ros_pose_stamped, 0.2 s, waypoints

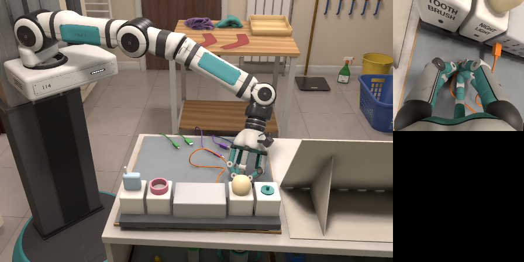R 771 228 880, 27 -57 -78, -96 -20 -19, 8, tips 0 -11 144, 9 -4 143, 7 8 143, -4 14 146, -12 -9 145. Base. Camera 1299 -414 1560, -64 56 -53, 67 75 0
pose: {position: {x: 0.7706, y: 0.2278, z: 0.8800}, orientation: {x: 0.712, y: -0.618, z: 0.306, w: 0.133}}
gripper: {position: 0.0078}
thumb: {thumb_x: 0.0000, thumb_y: -0.0113, thumb_z: 0.1436}
index: {index_x: 0.0095, index_y: -0.0037, index_z: 0.1427}
middle: {middle_x: 0.0066, middle_y: 0.0078, middle_z: 0.1428}
ring: {ring_x: -0.0036, ring_y: 0.0137, ring_z: 0.1455}
little: {little_x: -0.0123, little_y: -0.0089, little_z: 0.1453}
base: {forward: 0.0000, left: 0.0000, turn_left: 0.000}

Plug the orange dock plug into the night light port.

pose: {position: {x: 0.7706, y: 0.2277, z: 0.8805}, orientation: {x: 0.712, y: -0.618, z: 0.307, w: 0.132}}
gripper: {position: 0.0000}
thumb: {thumb_x: 0.0000, thumb_y: -0.0065, thumb_z: 0.1407}
index: {index_x: 0.0018, index_y: -0.0011, index_z: 0.1382}
middle: {middle_x: 0.0010, middle_y: 0.0022, middle_z: 0.1384}
ring: {ring_x: 0.0004, ring_y: -0.0004, ring_z: 0.1380}
little: {little_x: -0.0005, little_y: 0.0000, little_z: 0.1378}
base: {forward: 0.0001, left: 0.0000, turn_left: 0.000}
